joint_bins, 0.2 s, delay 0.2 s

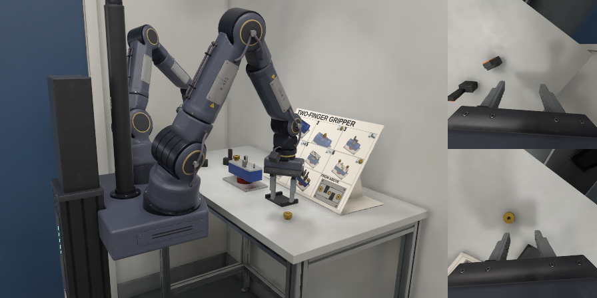R joints -16 26 -21 120 -18 36 -25, 384 -228 906, 0 1 -100, -60 80 1, 47. L joints 17 18 -14 103 -17 50 8, 390 420 952, 0 0 -100, -46 89 0, 66. Torso joints 531. Base. Camera -314 -1079 1326, 49 84 -24, 87 -50 0

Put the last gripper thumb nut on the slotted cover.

137 128 133 128 127 127 106 109 128 128 128 128 128 128 128 154 128 128 128 128
